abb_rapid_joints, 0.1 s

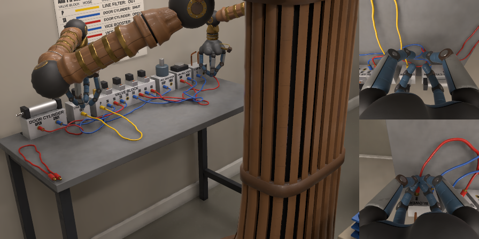R joints 60 80 -106 80 82 -70 -27, 723 -489 55, 3 1 -100, 65 76 2, 2, tips 0 -8 179, 10 5 178, -1 13 174, -12 -2 174. L joints 60 66 -88 109 65 -98 1, 650 305 149, 5 0 -100, -71 70 -3, 33, tips 0 26 179, 26 0 179, 0 -27 179, -27 0 179. Torso joints 384. Base. Camera -836 1109 766, 69 -60 -40, -67 -74 -4
T_ROB_R: MoveAbsJ [60.2,79.9,-106.4,79.9,82.1,-70.4,-26.9], vmax, fine, tool0;
T_ROB_R: g_MoveTo 1.9;
T_ROB_R: Set_thumb [0.0,-8.0,178.5];
T_ROB_R: Set_index [9.7,5.4,178.3];
T_ROB_R: Set_middle [-0.9,13.5,174.3];
T_ROB_R: Set_ring [-12.2,-1.9,174.4];
T_ROB_L: MoveAbsJ [60.1,65.7,-87.6,108.8,65.3,-97.8,1.3], vmax, fine, tool0;
T_ROB_L: g_MoveTo 33.0;
T_ROB_L: Set_thumb [0.0,25.9,179.1];
T_ROB_L: Set_index [26.4,0.0,179.0];
T_ROB_L: Set_middle [0.0,-26.8,178.9];
T_ROB_L: Set_ring [-26.7,0.0,178.9];
Set_torso [384.2];
Set_base [0.0,0.0,0.0];

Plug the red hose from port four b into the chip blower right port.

T_ROB_R: MoveAbsJ [59.5,79.5,-106.3,78.7,82.1,-70.3,-27.5], vmax, fine, tool0;
T_ROB_R: g_MoveTo 0.0;
T_ROB_R: Set_thumb [0.0,4.3,171.2];
T_ROB_R: Set_index [-8.5,0.4,167.0];
T_ROB_R: Set_middle [0.1,4.0,169.0];
T_ROB_R: Set_ring [-2.8,0.1,169.1];
T_ROB_L: g_MoveTo 33.2;
T_ROB_L: Set_thumb [0.0,25.4,179.2];
T_ROB_L: Set_index [26.3,0.0,179.0];
T_ROB_L: Set_middle [-0.2,-26.8,178.8];
T_ROB_L: Set_ring [-27.0,0.2,179.0];
